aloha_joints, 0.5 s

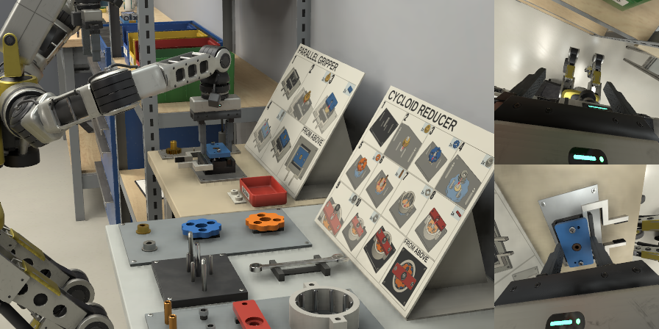R joints 133 59 -122 94 -69 94 -52, 440 -343 57, 0 0 -100, -99 14 0, 49. L joints 128 33 -68 107 138 -115 92, 255 114 224, 0 0 -100, 0 -100 0, 110. Torso joints 238. Base. Camera -194 -2085 584, 36 89 -29, 92 -38 -1
[2.226, 0.574, -1.184, 1.871, 2.402, -2.012, 1.611, 1.00, 2.317, 1.027, -2.137, 1.639, -1.206, 1.642, -0.915, 0.45, 0.238, 0.000, 0.000, 0.000]

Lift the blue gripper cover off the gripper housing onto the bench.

[2.226, 0.574, -1.184, 1.871, 2.402, -2.012, 1.611, 1.00, 2.330, 1.018, -2.125, 1.621, -1.195, 1.668, -0.920, 0.36, 0.238, 0.000, 0.000, 0.000]
